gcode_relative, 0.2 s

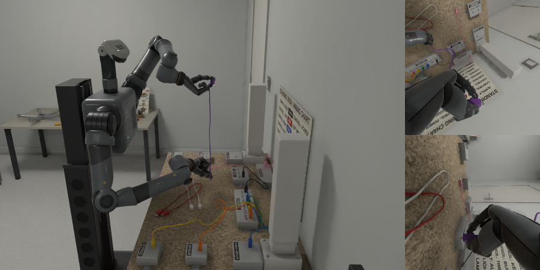R 489 28 95, 78 13 -62, -1 98 20, 2, tips 14 33 123, 24 57 124, 6 45 63, -14 43 57. L 494 107 538, 93 24 27, -26 -9 96, 3, tips 14 -33 123, 24 -58 125, 6 -45 64, -14 -43 56. Base. Camera 497 -1399 808, -3 94 -34, 100 3 0

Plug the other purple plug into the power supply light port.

T1 G91 G1 X0.0 Y0.0 Z0.0 A0.0 B0.0 C0.0 S0.0
T2 G91 G1 X-1.3 Y20.8 Z-17.5 A-6.4 B3.2 C0.3 S0.0
